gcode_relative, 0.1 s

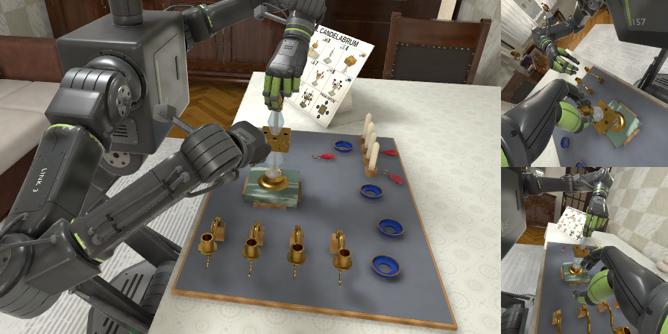R 279 -195 220, -21 48 -85, 47 81 34, 53, tips 15 13 124, 24 80 126, 6 81 125, -10 40 66, -21 39 60. L 343 4 257, 0 0 -100, 30 95 0, 18, tips 16 -30 124, 24 -62 125, 6 -62 125, -10 -43 56, -22 -42 51. Base. Camera 397 -819 616, -11 83 -54, 99 14 1

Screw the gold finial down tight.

T1 G91 G1 X0.0 Y0.0 Z0.0 A0.0 B0.0 C0.0 S52.6
T2 G91 G1 X0.0 Y0.0 Z0.0 A-0.2 B0.0 C-8.9 S3.2
